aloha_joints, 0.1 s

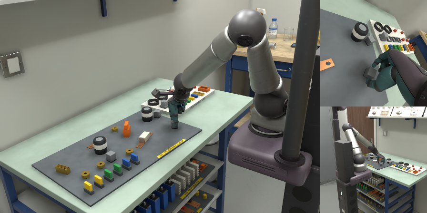R joints -83 35 -70 128 -1 21 65, 433 61 42, 0 0 -100, 74 -67 0, 21, tips 15 22 124, 15 72 126, 6 43 74, -10 40 66, -21 39 60. Torso joints 657. Base. Camera -256 1037 654, 56 -72 -41, -80 -60 -4
[-1.453, 0.614, -1.220, 2.227, -0.014, 0.363, 1.142, 0.22, 0.015, 0.022, 0.124, 0.015, 0.072, 0.126, 0.006, 0.043, 0.074, -0.010, 0.040, 0.066, -0.021, 0.039, 0.060, 0.657, 0.000, 0.000, 0.000]

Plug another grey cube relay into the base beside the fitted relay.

[-1.434, 0.630, -1.196, 2.233, -0.004, 0.342, 1.146, 0.22, 0.015, 0.022, 0.125, 0.015, 0.072, 0.126, 0.006, 0.043, 0.074, -0.010, 0.040, 0.065, -0.021, 0.039, 0.060, 0.657, 0.000, 0.000, 0.000]
